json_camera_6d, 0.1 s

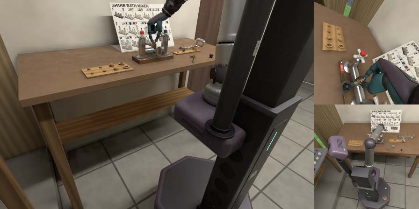R -17 -359 942, -5 84 53, -98 -14 13, 2, tips 15 35 125, 16 59 126, 6 44 67, -10 41 60, -21 40 55. Base. Camera 1151, 5 -84 -53
{"arm": {"position": [-0.017, -0.359, 0.942], "rotation": [-0.189, 0.518, -0.834, -0.981, -0.142, 0.134], "gripper": 0.002, "thumb": [0.015, 0.035, 0.125], "index": [0.016, 0.059, 0.126], "middle": [0.006, 0.044, 0.067], "ring": [-0.010, 0.041, 0.060], "little": [-0.021, 0.040, 0.055]}, "base": [0.000, 0.000, 0.000]}

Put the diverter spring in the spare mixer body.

{"arm": {"position": [-0.017, -0.358, 0.943], "rotation": [-0.189, 0.518, -0.834, -0.981, -0.142, 0.134], "gripper": 0.000, "thumb": [0.016, 0.040, 0.123], "index": [0.017, 0.053, 0.125], "middle": [0.006, 0.044, 0.068], "ring": [-0.010, 0.041, 0.060], "little": [-0.021, 0.040, 0.055]}, "base": [0.000, 0.000, 0.000]}
